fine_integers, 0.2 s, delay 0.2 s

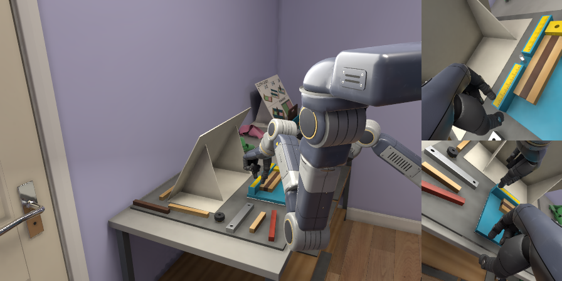R 346 16 96, 7 2 -100, 80 60 7, 17, tips 15 24 124, 15 69 125, 6 44 74, -10 40 66, -22 39 60. L 494 138 99, 5 2 -100, -99 -14 -5, 12, tips 15 -28 125, 15 -66 126, 7 -44 74, -10 -40 66, -21 -39 59. Base. Camera -435 667 596, 88 -34 -32, -37 -93 -4
34555,1588,9573,13815,27636,789,1682,1493,2441,12428,1516,6890,12547,636,4356,7432,-973,4041,6589,-2153,3889,5963,49433,13807,9858,-23341,20336,-381,1185,1487,-2780,12466,1499,-6575,12569,667,-4356,7414,-1028,-3990,6626,-2125,-3866,5950,0,0,0

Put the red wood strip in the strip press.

33553,13286,7916,10793,29336,265,1685,1507,2431,12427,1502,6912,12545,629,4348,7433,-974,4050,6590,-2141,3888,5969,46018,24864,10520,-19412,23870,-1211,1219,1500,-2787,12468,1471,-6601,12504,658,-4427,7432,-1033,-4001,6555,-2075,-3876,5892,-6,0,2
